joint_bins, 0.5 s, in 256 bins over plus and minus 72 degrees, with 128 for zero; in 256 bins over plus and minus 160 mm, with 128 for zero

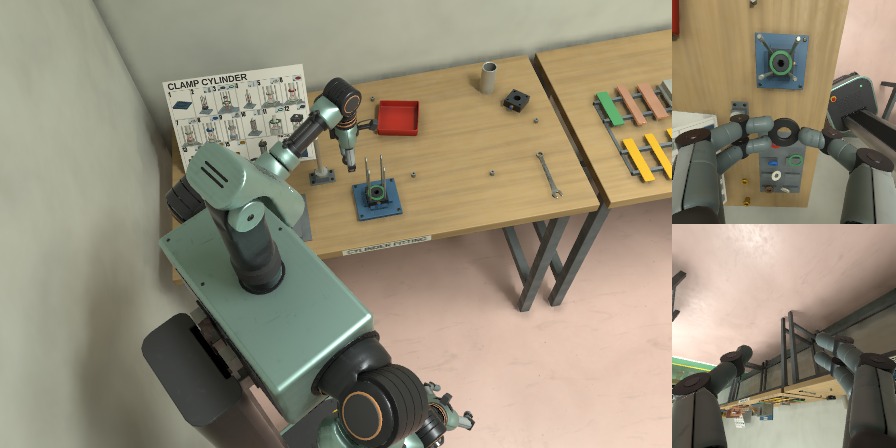R joints -46 -1 122 9 -46 -108, 284 -208 946, 51 12 -85, -23 97 0, 70, tips 0 -44 145, 12 43 147, -12 43 147. L joints 21 27 86 27 -108 58, 509 408 1074, 0 0 -100, -51 -86 0, 25, tips 0 23 130, 12 -18 130, -12 -20 131. Torso joints 943. Base. Camera -69 -425 2317, 28 47 -84, 77 -63 -9

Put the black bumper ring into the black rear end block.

128 128 128 128 128 128 141 128 128 128 128 128 128 128 128 128 147 114 102 111 134 121 20 128 128 128 128 129 128 128 127 129 128 128 128 128
